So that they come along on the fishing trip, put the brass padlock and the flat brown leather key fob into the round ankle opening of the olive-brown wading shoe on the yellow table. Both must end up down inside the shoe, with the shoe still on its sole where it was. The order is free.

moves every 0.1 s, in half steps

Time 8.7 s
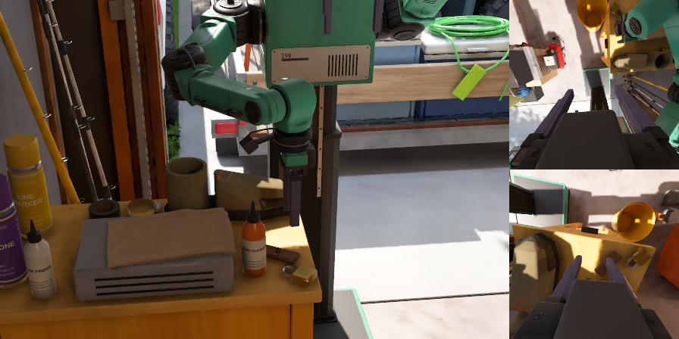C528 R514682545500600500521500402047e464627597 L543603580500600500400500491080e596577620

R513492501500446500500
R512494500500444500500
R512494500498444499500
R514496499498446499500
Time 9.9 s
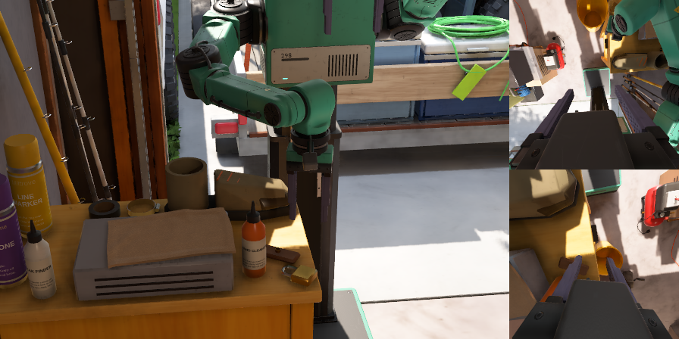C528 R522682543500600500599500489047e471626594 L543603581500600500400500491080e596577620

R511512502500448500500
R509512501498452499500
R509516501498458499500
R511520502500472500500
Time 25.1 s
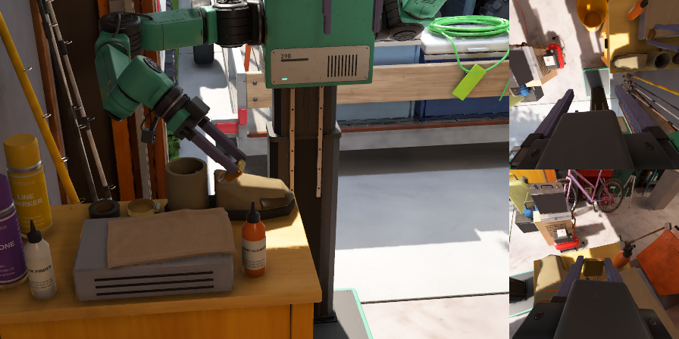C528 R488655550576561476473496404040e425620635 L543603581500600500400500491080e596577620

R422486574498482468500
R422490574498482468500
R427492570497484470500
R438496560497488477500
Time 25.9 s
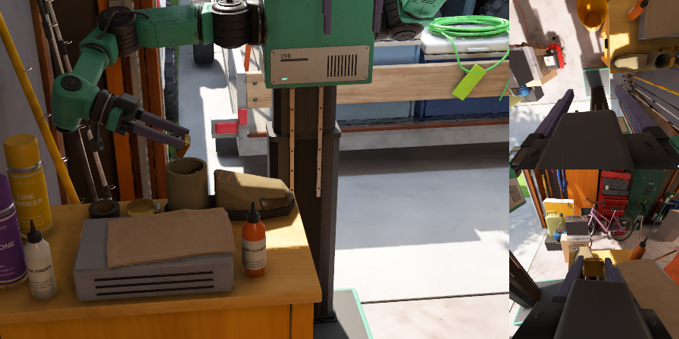C528 R463653573593536489488500401040e421622651 L543603580500600500400500491080e596577620

hold
hold
hold
R502498504
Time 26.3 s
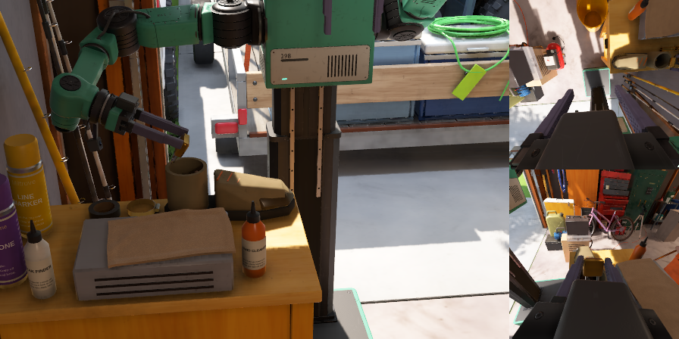C528 R463654573593536489488500401040e422622651 L543603580500600500400500491080e596577620

R502506504
R502522504
R502536501
R502542501
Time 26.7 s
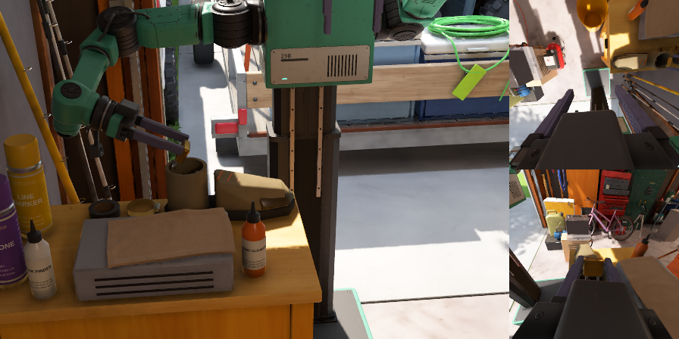C528 R463658573593536489488500401040e422622650 L543603581500600500400500491080e596577620

R501540503
R502530504
R502520504
R502512504
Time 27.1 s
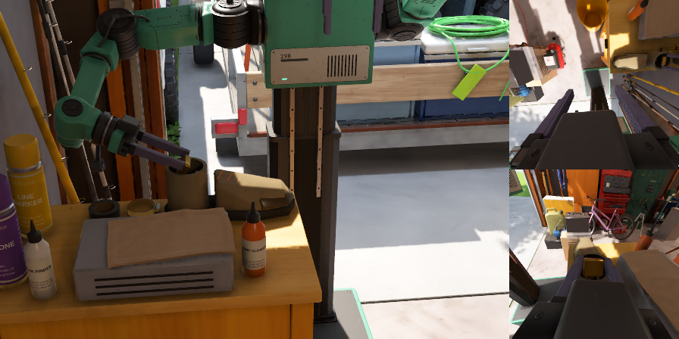C528 R463666573593536489488500401040e422622648 L543603580500600500400500491080e596577620

R502508504500500500515
R502502501500500500503
R502498501
hold
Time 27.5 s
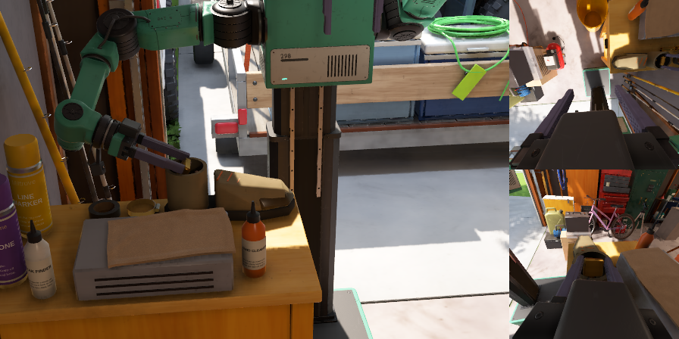C528 R463667573593536489488500401040e422623648 L543603580500600500400500491080e596577620

hold
hold
hold
hold
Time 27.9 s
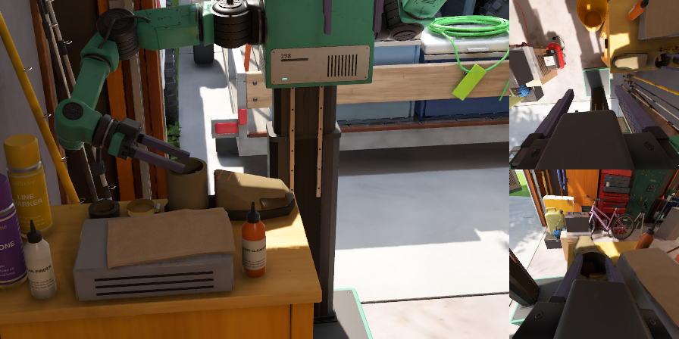C528 R463667573593536489488500401043e422623648 L543603581500600500400500491080e596577620

R501480503
R500460504
R495440504500500507500
R488430504501500517517
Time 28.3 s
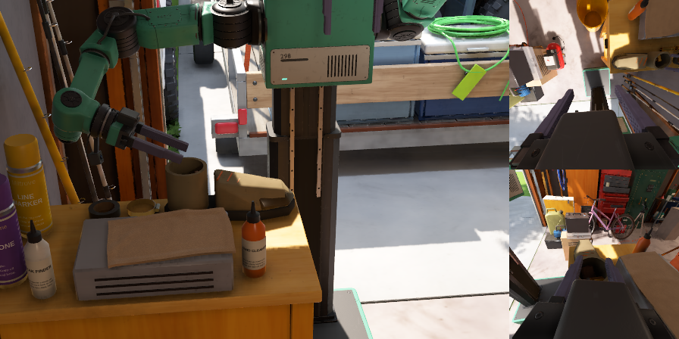C528 R462660573592538489488500401043e422622650 L543603580500600500400500491080e596577620

R482428506503500523500
R479436504504500524500
R482452503503498518500
R488468504502498513500
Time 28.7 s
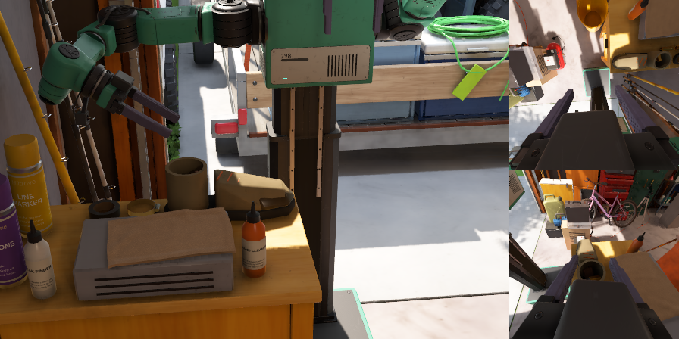C528 R458647573585551489487500401060e421620651 L543603581500600500400500491080e596577620

R493482503
hold
hold
hold
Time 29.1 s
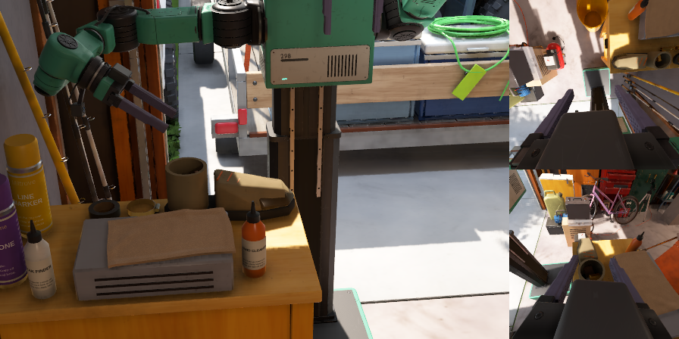C528 R456644574583554490488500401060e421620651 L543603580500600500400500491080e596577620

hold
hold
R503498502
hold
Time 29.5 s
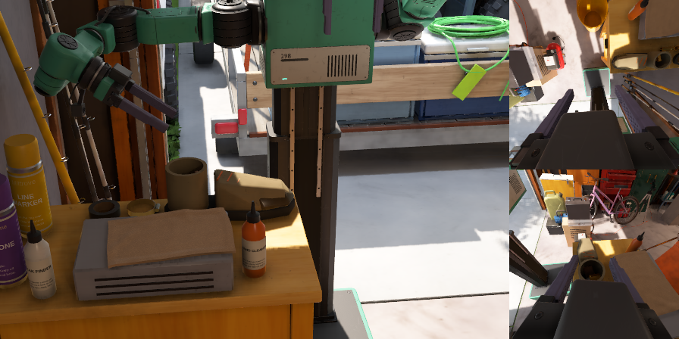C528 R457644574583554490488500401060e421620651 L543603580500600500400500491080e596577620

hold
hold
hold
hold
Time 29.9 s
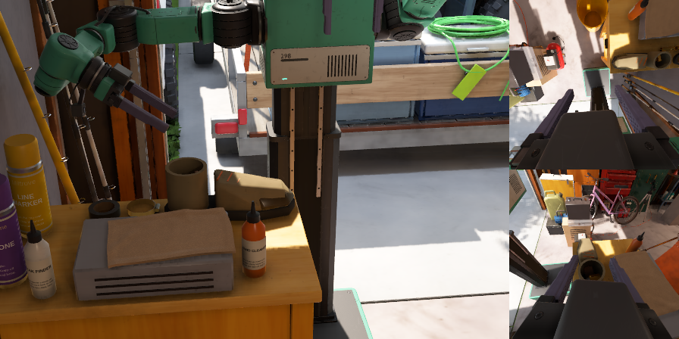C528 R457644574583554490488500401060e421620650 L543603580500600500400500491080e596577620

hold
hold
hold
hold
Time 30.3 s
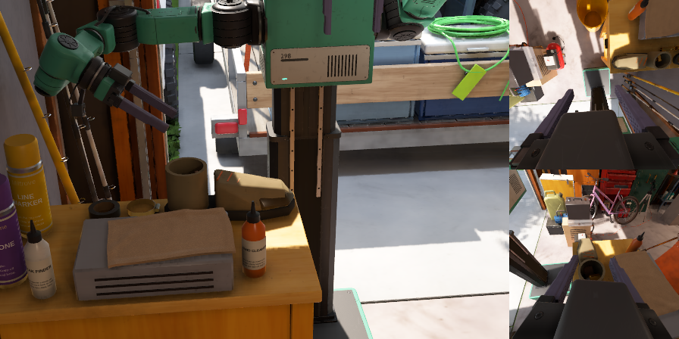C528 R457644574583554490488500401060e421620650 L543603580500600500400500491080e596577620

hold
hold
hold
hold
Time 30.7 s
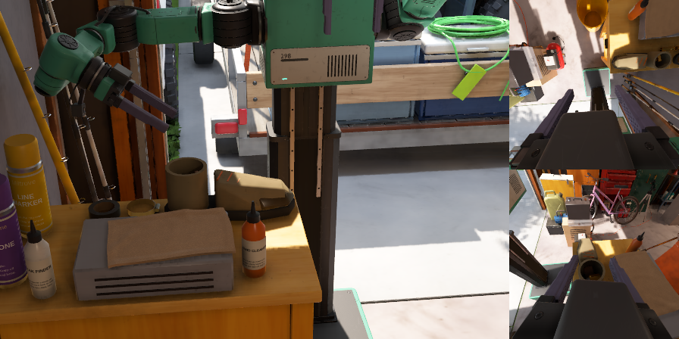C528 R457644574583554490488500401060e421620651 L543603580500600500400500491080e596577620

hold
hold
hold
hold
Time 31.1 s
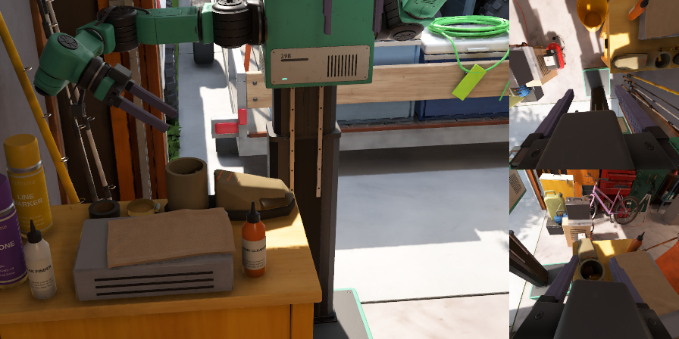C528 R457644574583554490488500401060e421620651 L543603580500600500400500491080e596577620

done
